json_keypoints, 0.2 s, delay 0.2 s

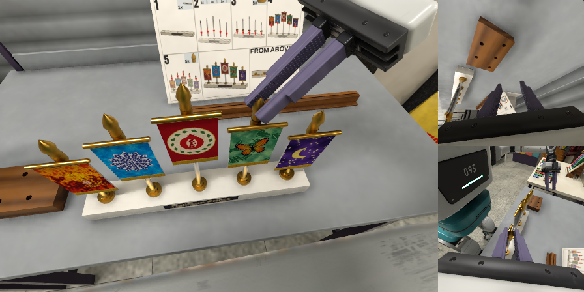R 330 -103 256, -21 72 -67, 96 28 0, 17. L 461 411 163, 42 -53 -74, 78 62 0, 51. Base. Head -10 55. Camera 141 -12 452, 56 -10 -82, -17 -99 0
{"right": {"points": [355.0, -188.8, 336.2, 312.3, -107.8, 256.4, 348.3, -97.5, 256.4]}, "left": {"points": [411.5, 474.4, 251.5, 489.1, 433.2, 162.5, 433.7, 389.1, 162.7]}, "base": [0.0, 0.0, 0.000], "head": [-0.172, 0.960]}

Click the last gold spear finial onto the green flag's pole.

{"right": {"points": [355.7, -188.8, 330.0, 320.6, -105.8, 250.0, 341.2, -99.9, 250.0]}, "left": {"points": [411.6, 474.3, 251.5, 489.2, 433.2, 162.4, 433.8, 389.1, 162.6]}, "base": [-0.1, 0.0, 0.000]}
